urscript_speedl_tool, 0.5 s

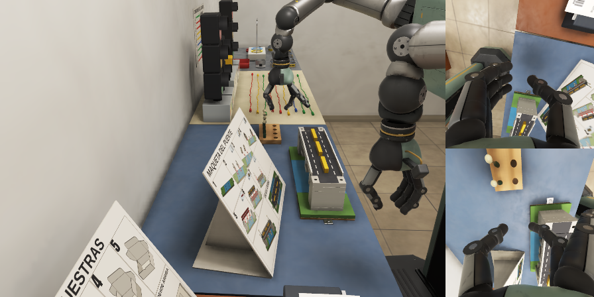R 200 455 1329, 0 100 -1, 100 0 -8, 35, tips 0 -30 145, 23 100 131, 0 23 147, -23 100 132. L 328 433 641, 6 100 0, -100 6 -2, 25, tips 0 22 145, 23 -21 147, 0 -21 147, -23 -21 147. Base. Camera 636, -1 43 90, 100 3 0

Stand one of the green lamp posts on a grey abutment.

speedl(in_tool([0.114, -0.087, 0.060, 0.00, 0.00, 0.00]), a=5) # right
rq_move(223) # right
set_thumb([0.000, 0.012, -0.005]) # right
set_index([0.000, -0.007, 0.004]) # right
set_middle([0.000, -0.029, -0.009]) # right
set_ring([0.000, -0.006, 0.004]) # right
speedl(in_tool([-0.001, 0.000, 0.000, 0.00, 0.00, 0.00]), a=5) # left
rq_move(203) # left
set_thumb([0.000, 0.000, 0.000]) # left
set_index([0.000, 0.000, 0.000]) # left
set_middle([0.000, 0.000, 0.000]) # left
set_ring([0.000, 0.000, 0.000]) # left
set_base([0.000, 0.000, 0.000])
